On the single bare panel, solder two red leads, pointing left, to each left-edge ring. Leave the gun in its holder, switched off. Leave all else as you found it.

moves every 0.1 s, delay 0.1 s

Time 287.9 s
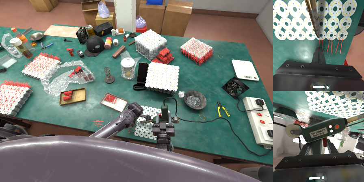C558 R541671318516522596404527509054e583619217 L492704315484599505472500404000e437624251 E512558

R501493498
R501494498
R501496498
R499498499
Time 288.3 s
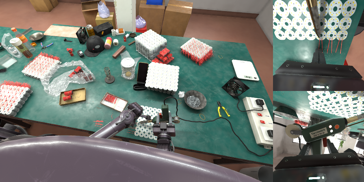C558 R541670317516522596404528509054e585619216 L492704315484599505472500404000e437624251 E512558

R497499500
R497500500
R498501499
R499502499
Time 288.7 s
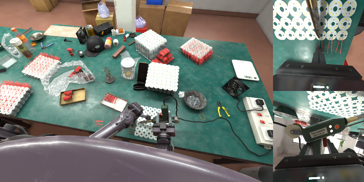C558 R541670317516522596404528509054e584619216 L492704315484599505472500404000e437624251 E512558

R500502499
hold
hold
hold
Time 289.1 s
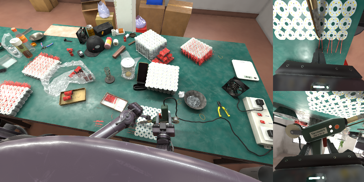C558 R541671317515522596404528509054e584619216 L492704315484599505472500404000e437624251 E512558

hold
hold
hold
hold
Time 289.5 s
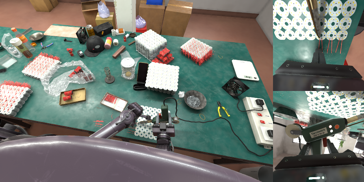C558 R541671317516522596404527509054e584619216 L492704315484599505472500404000e437624251 E512558

hold
hold
hold
hold
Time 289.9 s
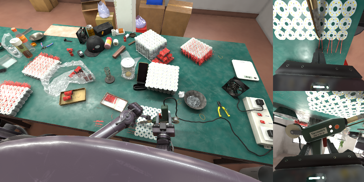C558 R541671317516522596404527509054e584619216 L492704315484599505472500404000e437624251 E512558

hold
R500497499
R501494498e506498503
R504492498 L500499499
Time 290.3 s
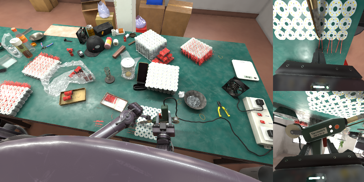C558 R541671317516522596404528509054e584619216 L492704315484599505472500404000e437624251 E512558

R507492498
L500500499
L500500499
R499499499
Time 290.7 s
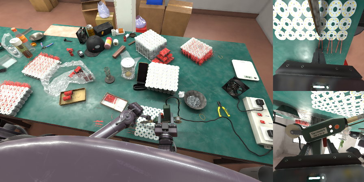C558 R543668317516522596404528509054e587618216 L492704315484599505472500404000e437624251 E512558

hold
hold
L500497499
L499495499
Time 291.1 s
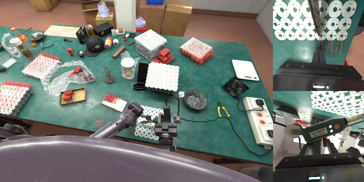C558 R543668317516522596404528509054e587618216 L492704315484599505472500404000e438624251 E512558

L497496500
L496498500
hold
hold
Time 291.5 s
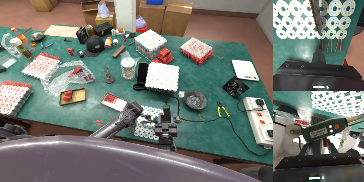C558 R543669317516522596404528509054e587618216 L491702315484599505472500404000e437624251 E512558

hold
R511501499495504504500 L497494500
R522504499490508508500 L491489500
R526506498489509509500 L476494502499499499500
